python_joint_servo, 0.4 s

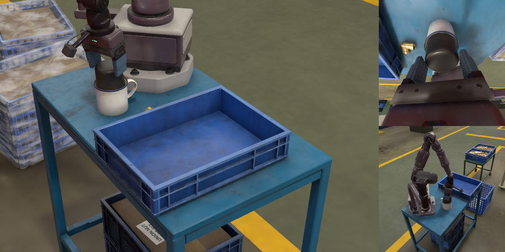R joints 2 21 -14 140 10 29 -3, 223 -60 135, -14 4 -99, -37 -93 1, 71. Camera 1451 374 791, -82 -15 -55, -18 98 0
arm.servo_j([0.039, 0.361, -0.240, 2.441, 0.183, 0.502, -0.056])
arm.gripper.move(0.071)

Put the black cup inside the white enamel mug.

arm.servo_j([0.075, 0.372, -0.205, 2.487, 0.229, 0.375, -0.105])
arm.gripper.move(0.059)
